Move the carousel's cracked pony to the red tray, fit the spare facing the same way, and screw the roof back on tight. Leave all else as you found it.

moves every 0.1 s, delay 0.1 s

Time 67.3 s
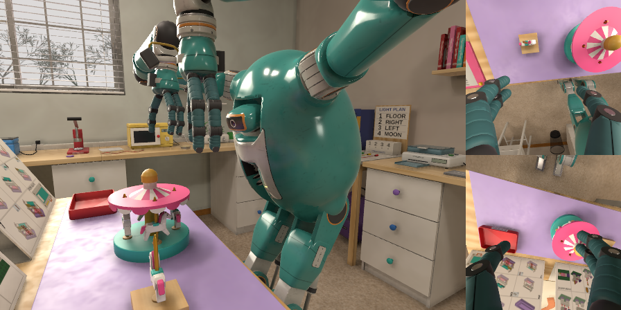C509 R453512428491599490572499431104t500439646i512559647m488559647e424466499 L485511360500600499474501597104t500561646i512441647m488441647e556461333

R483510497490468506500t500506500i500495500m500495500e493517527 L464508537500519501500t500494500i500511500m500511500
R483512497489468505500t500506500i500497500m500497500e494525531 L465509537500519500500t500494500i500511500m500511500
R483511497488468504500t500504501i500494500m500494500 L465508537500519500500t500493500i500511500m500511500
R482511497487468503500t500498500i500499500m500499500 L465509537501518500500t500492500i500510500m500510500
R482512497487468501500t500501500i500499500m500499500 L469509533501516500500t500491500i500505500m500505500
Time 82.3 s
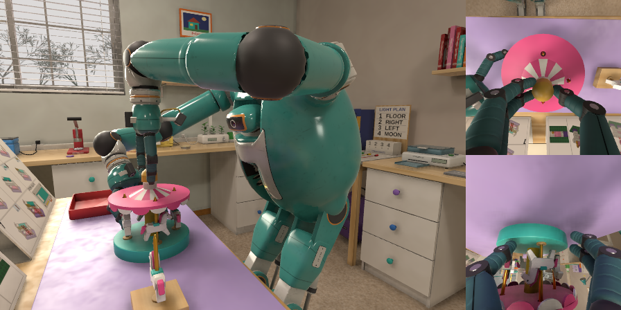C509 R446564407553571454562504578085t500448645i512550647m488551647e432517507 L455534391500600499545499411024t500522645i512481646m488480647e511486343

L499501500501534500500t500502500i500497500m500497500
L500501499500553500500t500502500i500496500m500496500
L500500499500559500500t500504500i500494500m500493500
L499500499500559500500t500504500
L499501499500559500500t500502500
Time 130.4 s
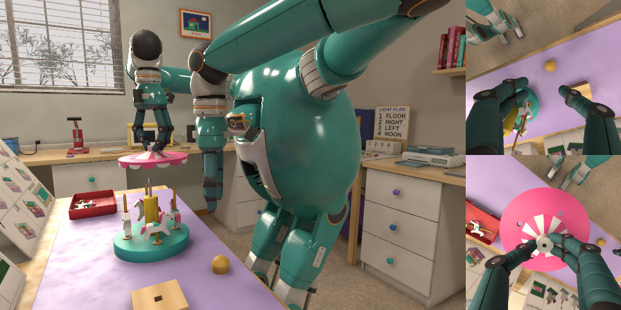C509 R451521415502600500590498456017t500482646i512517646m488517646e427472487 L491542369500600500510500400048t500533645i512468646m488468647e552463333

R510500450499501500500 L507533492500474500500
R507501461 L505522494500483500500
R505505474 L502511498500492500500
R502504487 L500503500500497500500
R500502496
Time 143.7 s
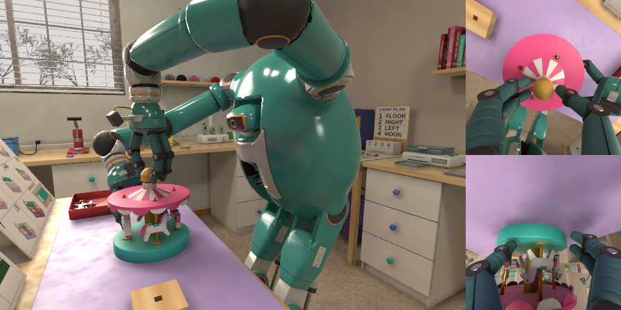C509 R446564407554571455562504579085t500448646i512551646m488551647e432517506 L455533391500600500414500551039t500528646i512473647m488473647e512469343

L500501499500440499500e500496500
L499501499500440499500
L499500499500441500500
L499500499500441500500
L499501499500441500500
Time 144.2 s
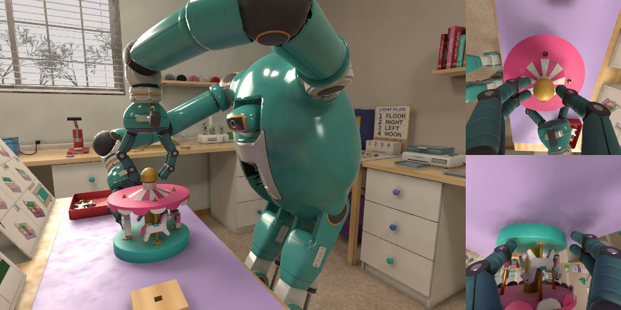C509 R446564407554571454562504578086t500448646i512551646m488551647e432517506 L455533390500600499416499446039t500528646i512473647m488473647e512468343

Rt500496500 L499501499500441499500e500495501
L499500500501441499500
L499500500500441500500
L500502499500441500500
L500501499500445500500t500496500i500504500m500504500
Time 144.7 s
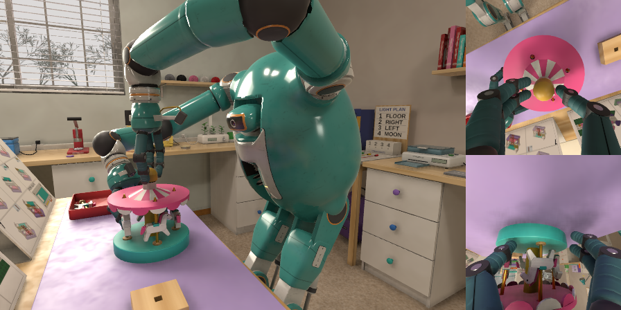C509 R446564407554571455562504579086t500448646i512551646m488551647e432517506 L455533391500600499511499401039t500528646i512473647m488473647e512466343

L499501499500467500500t500495500i500505500m500505500
L499500499500491500500t500495500i500505500m500505500
L499500499t500495500i500505500m500505500
Lt500500499i500505500m500505500
Lt500501500i500505500m500505500
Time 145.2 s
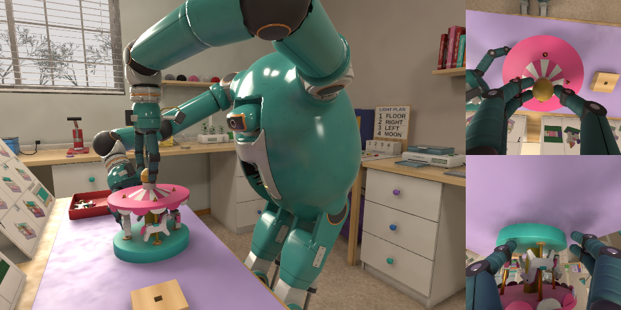C509 R446564407554571454562504578086t500448646i512551646m488551647e432517506 L455533390500600499548500412029t500524646i512478647m488478647e512466343

Lt500499500i500501500m500501500
Rt500496499 Lt500488497i500506498m500507498
Lt500478492i500513495m500513495
L499501498t500472488i500519492m500520492
L499501498
Li500519492m500520492
Rt500497501
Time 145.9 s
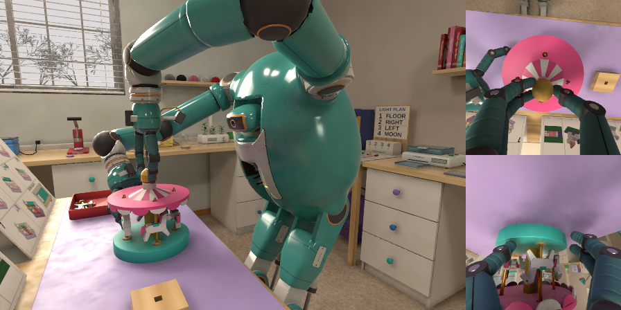C509 R446564407554571455562503579086t500447645i512551646m488551647e432517506 L455533390499600500547500412024t500521645i512481646m488480647e512466343

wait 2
L499501499500525500500e499498501
L499501499500549500500
L499501499500558500500
Rt500497501 L499501499500558500500
L499501499500559500500
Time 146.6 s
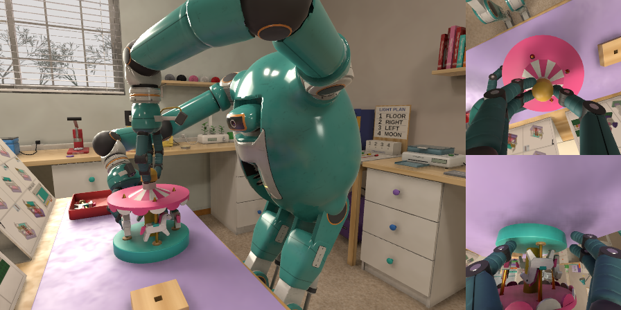C509 R446564407554571455562504579086t500448645i512551646m488551647e432517506 L455533390499600500492500400024t500522645i512481646m488480646e513466343

L499501499500559500500e500500500
Rt500497500 L499501500500559500500
L500501500500559500500
L500501500500559500500
L500501500500558500500
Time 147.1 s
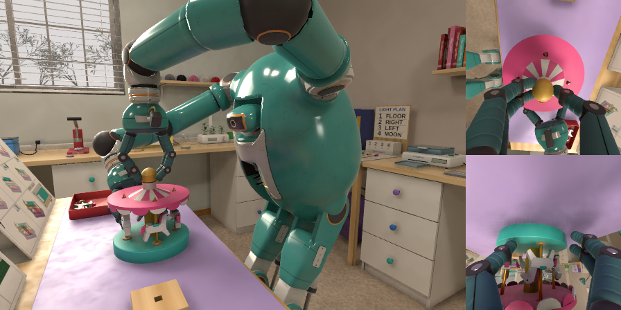C509 R446564407554571454562504578085t500448646i512551646m488551647e432517506 L455533390500600500408500462024t500522645i512481646m488480646e512468343

L500501499500558500500
L500501499500559500500e500500500
L501501499500559500500
L501501499500559500500
L501501499500559500500
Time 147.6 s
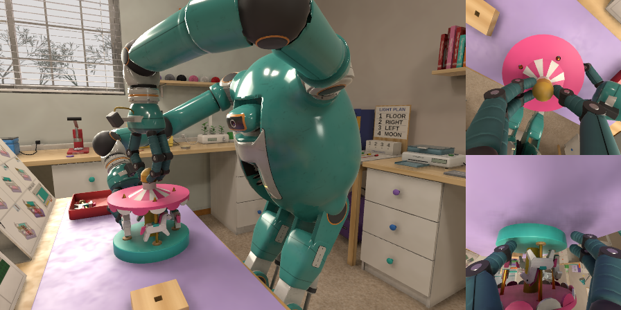C509 R446564407554571454562504579086t500448646i512551646m488551647e432517506 L455533390500600500423500564024t500522645i512481646m488480646e512469343

L501501499500559500500
L501501499500559500500e501499499
Rt500497499 L501501498500558500500
L500500498500558500500
L500501498500559500500
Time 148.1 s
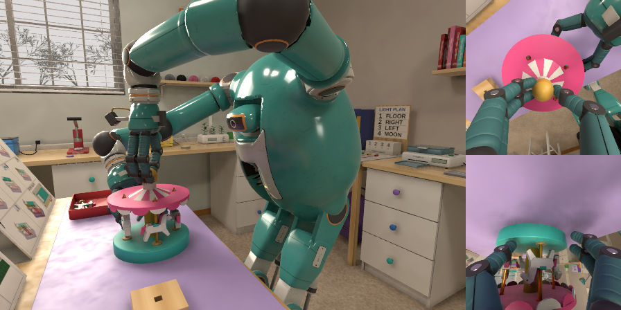C509 R446564407554571454562504579086t500447645i512551646m488551647e432517506 L455533390500600499533501594024t500522645i512481646m488480646e512470343

Rt500498500 L500501498500559500500
L500501498500558500500e502500499
Rt500498501 L500501498500558500500
L500500498500559500500
Rt500498501 L500501498500559500500
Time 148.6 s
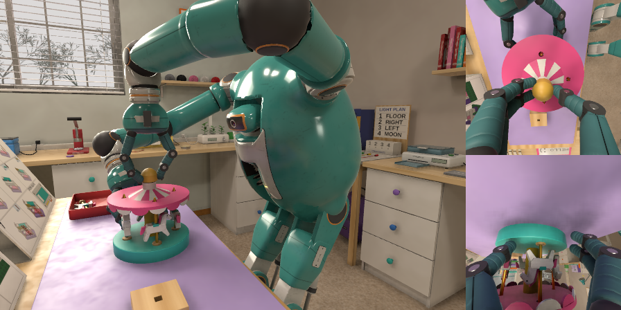C509 R446564407554571455562504579086t500448645i512551646m488551647e432517506 L455533390500600500597500525024t500522645i512481646m488480646e512471343

L499501498500555500500t500481492i500514495m500515495
L499500498500536500500t500493498i500505499m500505499e500498500
L499501499500512500500t500501500i500499500m500499500
L499501499500481500500t500502500i500498500m500498500
Rt500499501 L499501499500455499500t500503500i500497500m500497500
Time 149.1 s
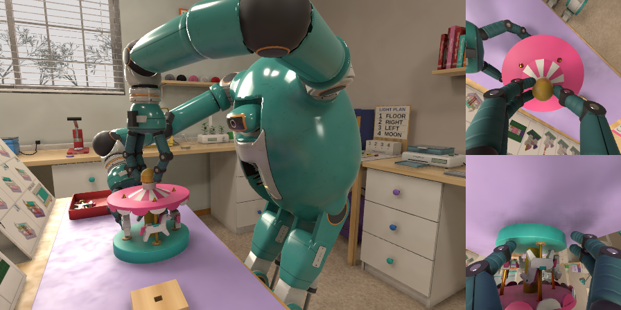C509 R446564407554571455562504579086t500447645i512551646m488551647e432517506 L455533390500600500589500455027t500523645i512480647m488479647e512472343

L499501499500443499500t500504500i500496500m500496500
L499500499500441500500t500505500i500494500m500495500
L500500499500440500500t500503500e501496500
L500501500500440500500i500497500
Rt500498500 L499500500500441500500
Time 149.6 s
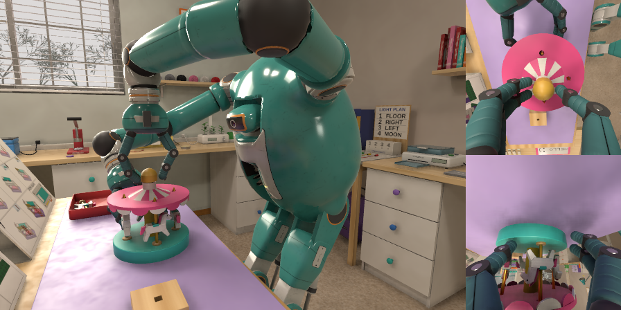C509 R446564407554571454562504578085t500448646i512551646m488551647e432517506 L455533390500600499589500546038t500528645i512474647m488474647e512471343

L499501499500441500500
L499501499500441500500e500497500
L500501499500441500500
L500500500501441500500
L499500500501441500500
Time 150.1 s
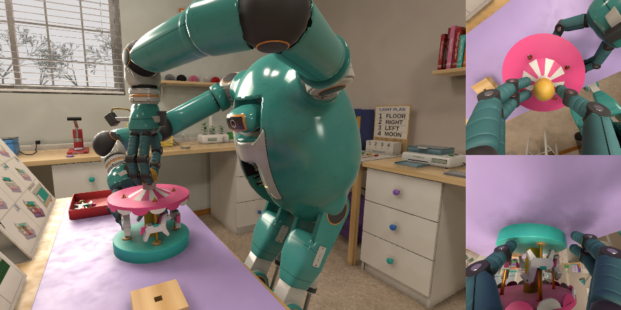C509 R446564407554571454562504578086t500448646i512551646m488551647e432517506 L455533390500600499498501600039t500529645i512473647m488473647e512470343

L499501499500440499500e499496501
L499501499500440499500
L499500499500441500500
L500500499500441500500
L499501500500441499500
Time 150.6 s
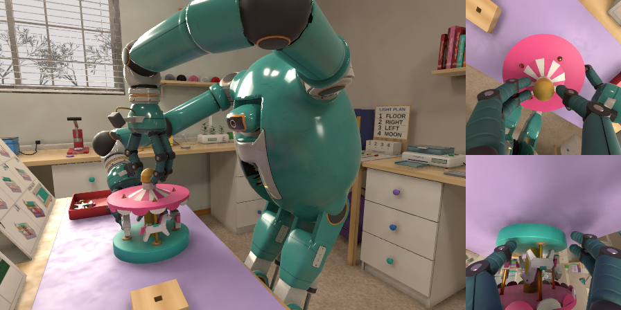C509 R446564407554571454562504579086t500448646i512551646m488551647e432517506 L455533390500600500410500543039t500529645i512473647m488473647e512469343

Rt500499500 L499501500500441499500e499495501
L499501499500441500500
L500500499500441500500
L500500499500441499500
L499500499500440499500
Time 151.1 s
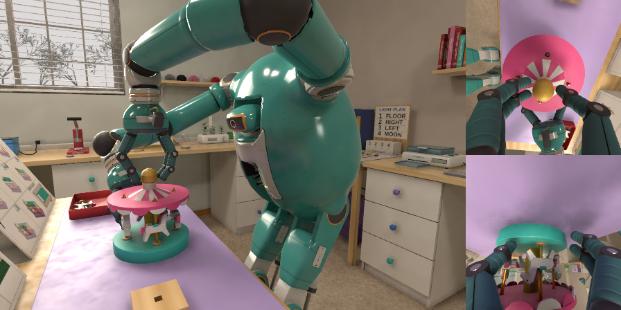C509 R446564407554571454562504579086t500448645i512551646m488551647e432517506 L455533390500600500429500430039t500529645i512473647m488473647e512467343

L499501500500440500500e500496501
L499501500500441500500
L499500499500441500500
L500502499501445499500t500496500i500504500m500505500
L500501499500468500500t500495500i500505500
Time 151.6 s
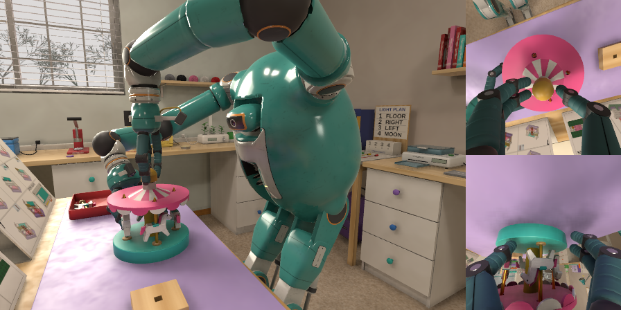C509 R446564407554571455562504579086t500448645i512551646m488551647e432517506 L455533390500600499521499402039t500529645i512473647m488473647e512466343

L500501499500491500500t500495500i500505500m500505500
L499500500500501500500t500495500i500505500m500505500
Lt500495500i500505500m500505500
Lt500500499i500505500m500500499
Lt500494498i500503499m500504499
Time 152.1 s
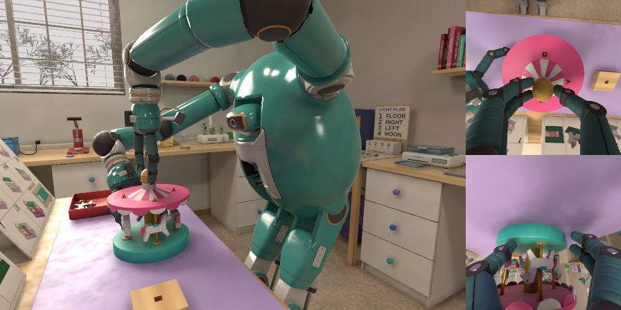C509 R446564407554571455562504579086t500448645i512551646m488551647e432517506 L455533390500600500546500411028t500524646i512479647m488479647e512466343

Lt500485494i500510496m500512496
Lt500476491i500516494m500518494
L500501499500513500500t500481493i500513495m500514495
L500500499500536500500t500481493e500498500
L499500500500552500500i500513495m500514495
L499500500500558500500t500480492i500514495m500516495
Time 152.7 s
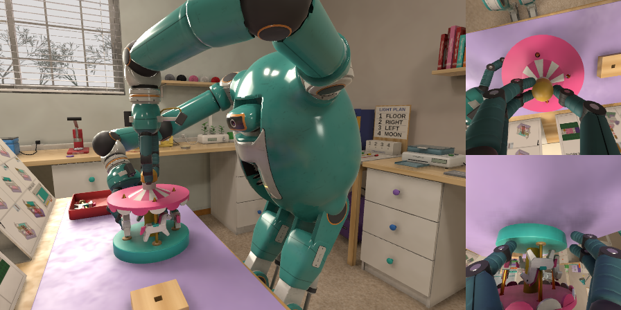C509 R446564407554571454562504579086t500448645i512551646m488551647e432517506 L455533390500600500502500400025t500522645i512480646m488480646e512466343

L499500500500559500500t500477490i500516494m500517493
L500500500500558500500t500475489i500518493m500519493
L500500500500558500500e500500500
L500500500500559500500
L500500500500559500500
